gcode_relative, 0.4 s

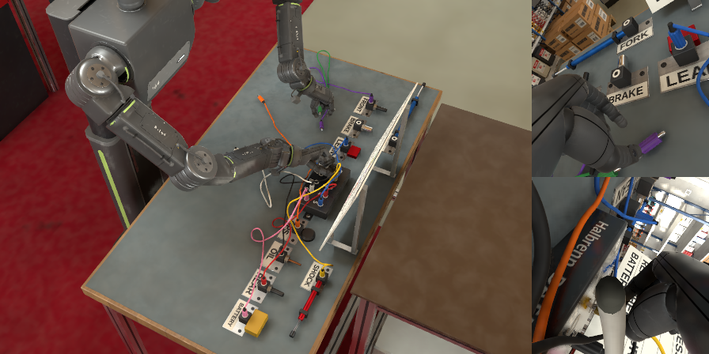R 549 128 59, 91 -13 -38, 15 99 0, 0, tips 10 31 104, 13 49 107, 6 37 54, -8 36 49, -18 34 44. L 423 338 52, 0 0 -100, -89 -46 0, 13, tips 13 -22 105, 13 -57 105, 5 -37 62, -9 -34 55, -17 -33 50. Base. Camera 900 -897 1381, -31 55 -78, 89 46 -3

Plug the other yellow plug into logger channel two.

T1 G91 G1 X-1.0 Y0.2 Z-3.4
T1 M100 (middle) 0.0 1.0 -1.1
T1 M100 (little) -0.2 0.8 -1.1
T2 G91 G1 X0.0 Y0.0 Z0.0 A0.0 B0.0 C0.0 S12.7
